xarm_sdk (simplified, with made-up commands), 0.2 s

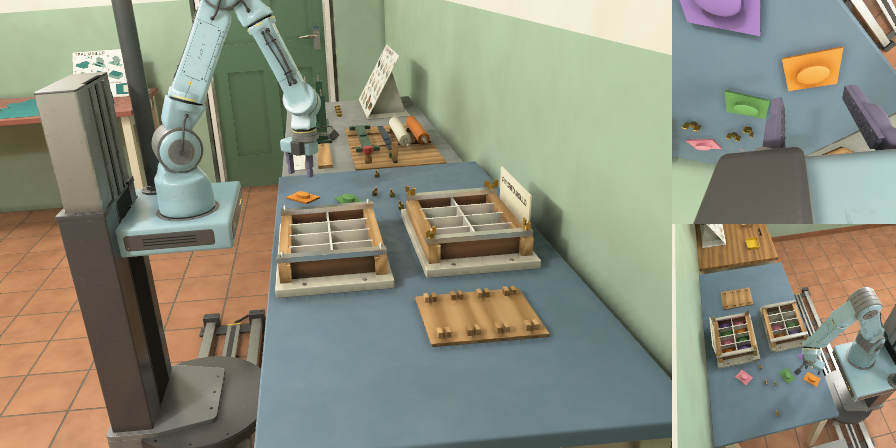R 391 22 88, 0 -1 -100, -73 68 -1, 58. Base. Camera 404 -1569 603, 3 92 -39, 100 -6 -7
arm.set_servo_cartesian([390.5, 21.7, 87.8, -179.7, -0.1, -133.0])
arm.set_gripper_position(689)
base.move(0.0, 0.0, 0.0)

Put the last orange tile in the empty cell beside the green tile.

arm.set_servo_cartesian([389.9, 35.2, 58.8, -179.9, 0.3, -134.5])
